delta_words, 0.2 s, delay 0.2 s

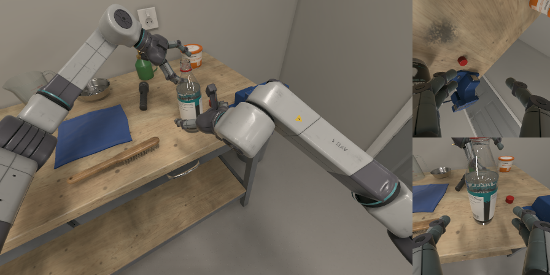R -34 344 432, -39 46 80, 90 0 44, 112, tips 0 -65 146, 12 64 146, -12 64 147. L -89 303 651, 66 68 33, 19 -57 80, 87, tips 0 53 146, 12 -51 147, -12 -51 147. Camera 1365, -3 71 70, 100 5 0

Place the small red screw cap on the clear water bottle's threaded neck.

R left 1 down 2 away 1 tipaway 0 open 1t500500499i500500500m500500500 L right 46 down 48 near 1 tipnear 21 ccw 14 tipleft 4 close 17t500489500i500508500m500508500
